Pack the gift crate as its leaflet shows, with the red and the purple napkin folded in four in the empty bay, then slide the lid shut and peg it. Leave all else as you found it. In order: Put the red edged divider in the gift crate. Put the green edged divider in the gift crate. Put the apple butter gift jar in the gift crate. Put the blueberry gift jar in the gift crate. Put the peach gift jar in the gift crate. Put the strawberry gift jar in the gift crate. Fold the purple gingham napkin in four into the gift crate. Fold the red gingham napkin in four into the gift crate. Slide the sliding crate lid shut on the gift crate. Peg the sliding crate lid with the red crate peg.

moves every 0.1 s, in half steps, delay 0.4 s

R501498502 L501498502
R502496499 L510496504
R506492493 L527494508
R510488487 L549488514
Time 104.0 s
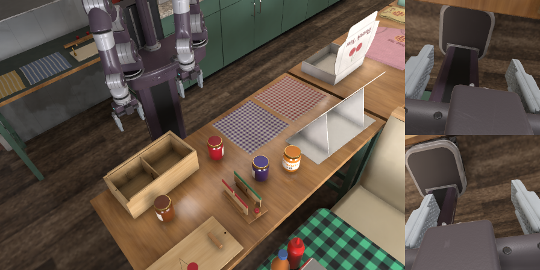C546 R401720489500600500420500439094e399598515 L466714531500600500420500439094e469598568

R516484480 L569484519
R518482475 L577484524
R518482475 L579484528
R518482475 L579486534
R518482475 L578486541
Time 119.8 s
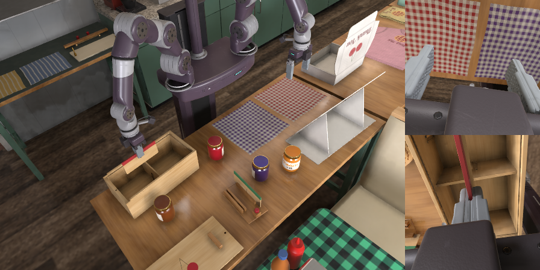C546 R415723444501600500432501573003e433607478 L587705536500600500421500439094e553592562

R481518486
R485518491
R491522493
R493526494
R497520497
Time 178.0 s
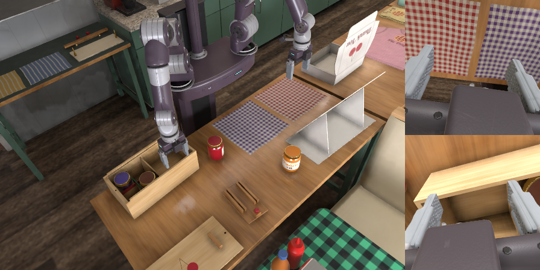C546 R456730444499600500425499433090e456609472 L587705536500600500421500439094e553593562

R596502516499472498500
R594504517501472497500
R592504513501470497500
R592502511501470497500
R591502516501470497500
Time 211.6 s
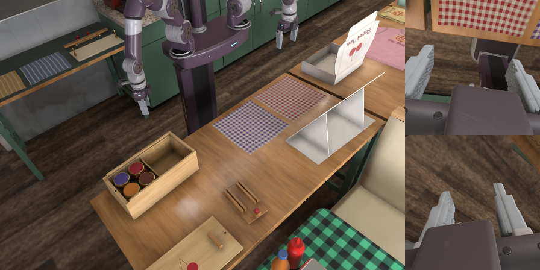C546 R414721512500600499505499400052e431604542 L586705600500600500421500439094e552594625

hold
hold
hold
R500496500 L500496500
R501484502e500486500 L501484502e500486500
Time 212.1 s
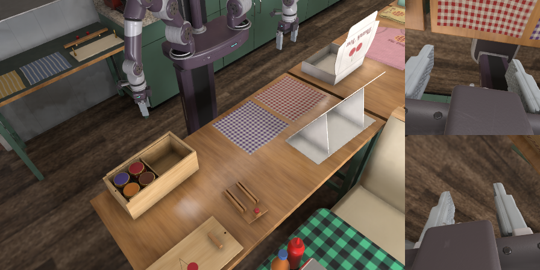C546 R414722511500600500505500400052e431604541 L586705599500600500421500439094e551593625

R501466502e500468500 L502468504e500468500
R501456502e500458500 L502458504e500458500
R502454504e501456502 L501454502e498456501
R501458502e500460500 L501458502e500460500
R499470503e497468497 L501470502e503468497
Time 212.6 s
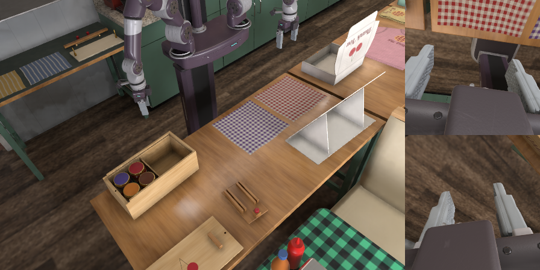C546 R414718511500600500505500400052e432601542 L586701599500600500421500439094e551590625

hold
R501496502
hold
hold
R501498502
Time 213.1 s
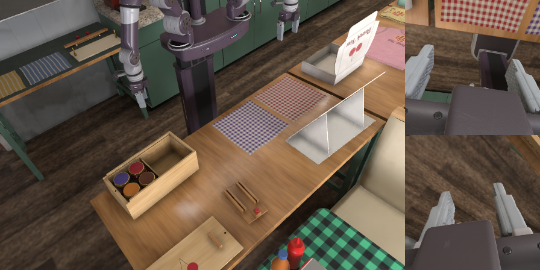C546 R413709511500600500505500400052e431592541 L586692599500600500421500439094e552581625

R505498502 L498500501
R520500500500498500500 L492502492500506500500
R539500501500494500503 L487504479500512500495
R566502503500490500500 L483512466500520500500
R588502502500488500497 L480520457500526500496
R592504502500488500500 L476522454498528501500
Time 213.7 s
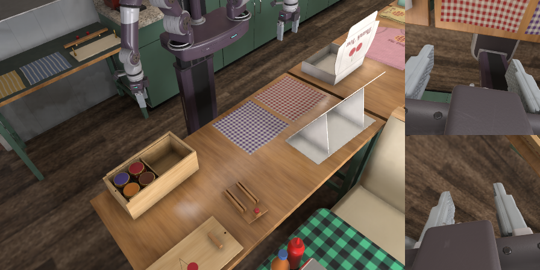C546 R415709511500600500506500400052e432591541 L586693599500600500421500439094e551581625

R588506502499486498500 L475520456498528501497
R582508500499486498500 L476522458498528501500
R582510500499488498500 L474528459498528501496
R582512500499488498500 L474532459498528501500
R581516501501486497503 L475534461498528501497
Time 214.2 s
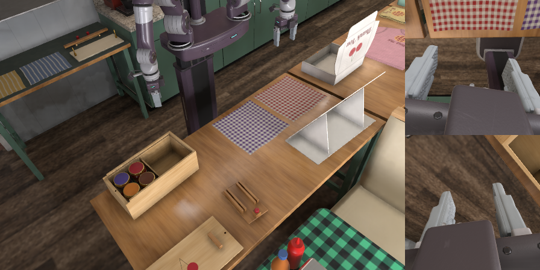C546 R435710511499600500516500401050e445590539 L580697588500600501409501458082e552584617

R576520501501486497500 L477534460498528501500
R572522502499488498495 L480534458498528501496
R573522504499486498500 L479538461498528501500
R571522503499486498500 L479540465498528501497
R565524501499488498500 L479540470498528501500
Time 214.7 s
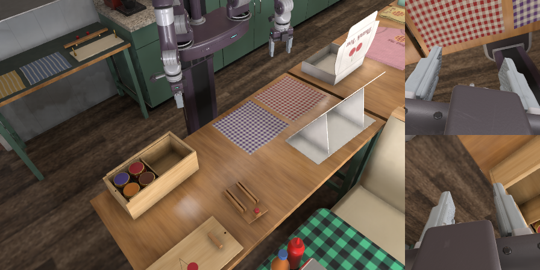C546 R457714510499600500528500404053e458593535 L573706576500600501401500483075e553590605

R561528500501488497500 L481542471498528501496
R554530499501486497500 L483542470498528501500
R549532499499486498503 L484540472498528501497
R548534500499486498500 L483542475497528499500
R545532498499488498495 L484544478497528499496
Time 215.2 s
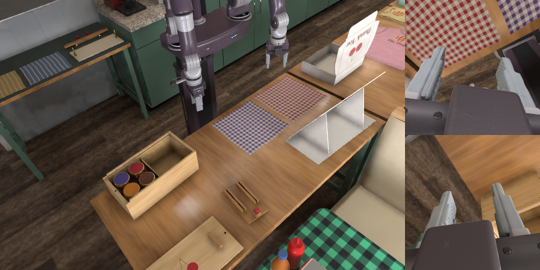C546 R476721510499600500540500408048e472599531 L567717566500600501401500510064e553599593

R545532498499488498500 L486546478498528501500
R546532496499488498500 L486548478498528501497
R544536497499492498500 L488550477498526501500
R541544500499494498500 L488554477498526501496
R538556502499492498500 L489560479498526501500
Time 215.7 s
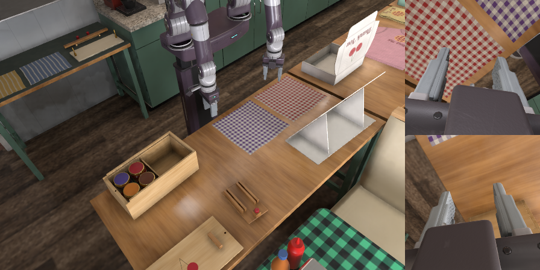C546 R488730509499600500550501413050e480606528 L563728559500600501406500534057e552607586

R536566502499492498500 L490564480499524498497
R531568502500492500503 L488566481499524498500
R529570501498494501497 L489570483498526501497
R526570500497494499500 L490568487498524501500
R522566500499494498500 L490562491497522499500
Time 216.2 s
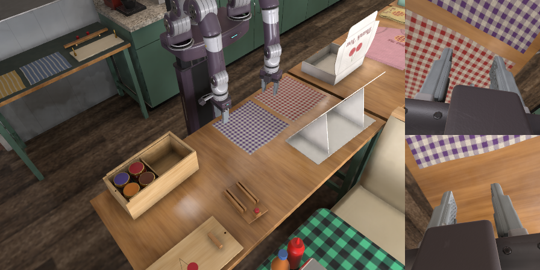C546 R500742508500600500557501418046e491618525 L560744552499600501418499557050e552621576

R515546500499496498500 L494544496497516499500
R508528503 L498528501498510501500
R503512503499498498500
hold
L501498502
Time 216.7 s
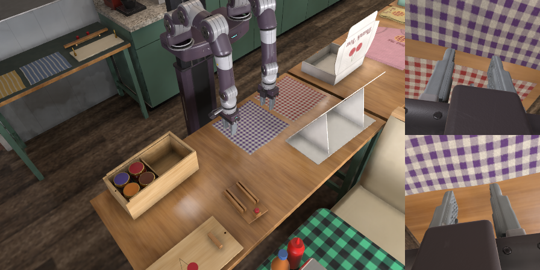C546 R508763508499600501563501422043e499639521 L557764547500600501434500575044e550641569

hold
L500500500
R500500500 L500502500
R500506500 L503506501
R501510502498500501500 L503510503
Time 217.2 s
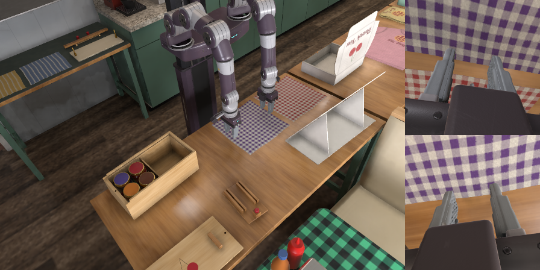C546 R509766508500600500564500423043e499641521 L557766547500600500436500577044e551643569

R503514501 L502514504
R503516501 L501516502
R501516502 L501514502
R501514502 L501512502499500498500
R501512502 L501512502
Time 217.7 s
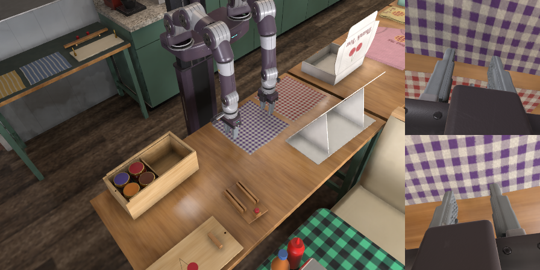C546 R509768507500600500564500423043e500643521 L557768547500600500436500577044e551646569

R501508502 L501508502
R501504502 L501504502
L501504502500500500497
L501504502500500500496
hold
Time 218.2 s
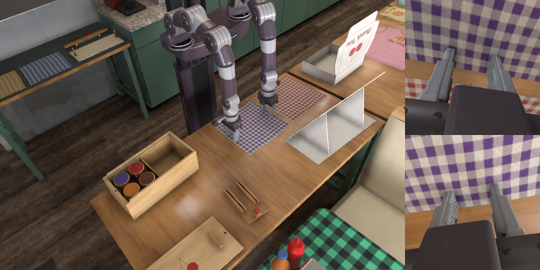C546 R510772507500600500564500423043e500647521 L558772547500600500436500577044e551649569

L501504502500500500503
hold
hold
R501502502500500500494 L499504503498500501494
hold
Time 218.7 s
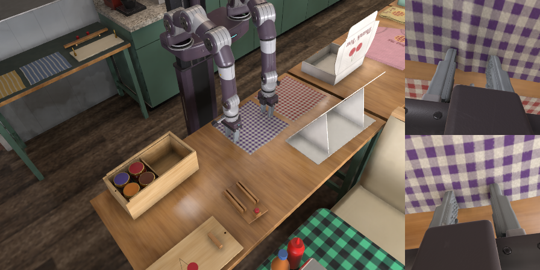C546 R510772507500600500564500423043e501647521 L558772547500600500436500577040e551649569

L499504503500500500493
R501504502
hold
hold
hold
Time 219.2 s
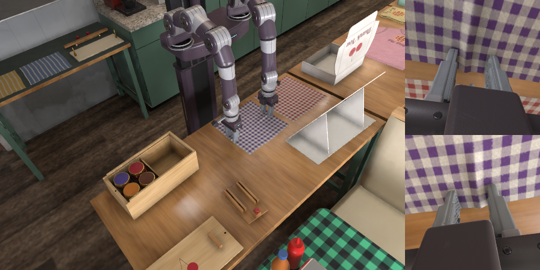C546 R510772507500600500564500423037e501647521 L558772547500600500436500577036e551649569

L501504502500500500504
hold
L499504503500500500497
hold
hold
hold
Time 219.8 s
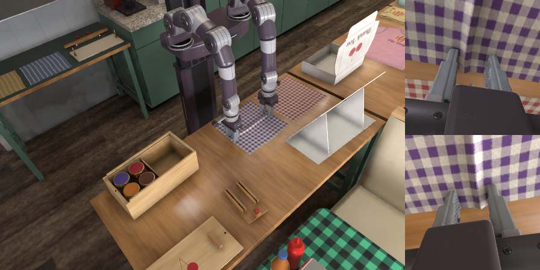C546 R510772507500600500564500423037e501647521 L558772547500600500436500577040e551649569

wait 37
R501504502500500500493 L499504503500500500493
hold
hold
R499502503
R499502503500500500494 L500504504498500501494
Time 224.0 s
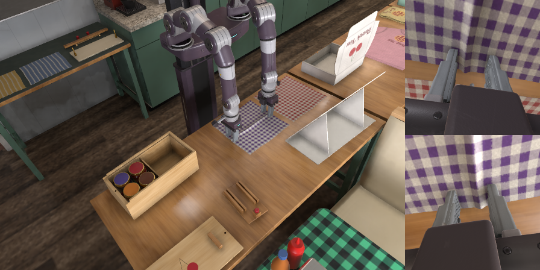C546 R510772507500600500564500423030e501647521 L558772547500600500436500577031e551649569

hold
R502502504
L499504503
hold
hold
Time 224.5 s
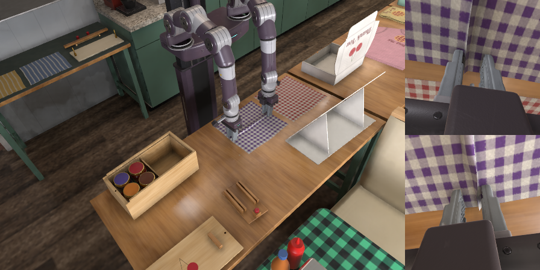C546 R510772507499600500564500423025e501647521 L558772547500600500436500577025e551649569

R499502503500500500494 L499504503500500500494
hold
hold
hold
hold
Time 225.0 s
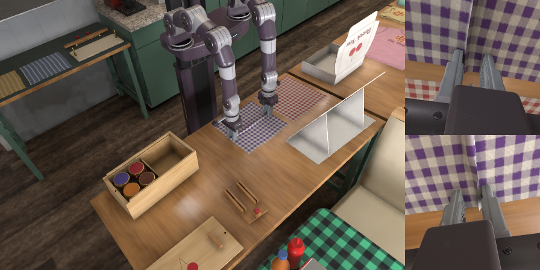C546 R510772507499600500564500423025e501647521 L558772547500600500436500577025e551649569

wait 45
R498502501500502500493 L499504503500500500493
R499504503
L499502503
hold
R499504503500500500496 L501502502500500500496
hold
